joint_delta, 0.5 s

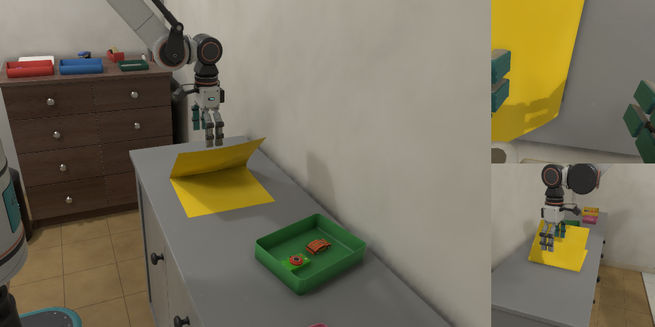R joints 0 42 140 0 89 2, 661 2 120, 1 0 -100, 3 100 0, 120. Torso joints 115. Camera 314 -1028 580, 37 81 -45, 92 -40 4

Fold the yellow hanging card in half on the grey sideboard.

R502576456500500498460
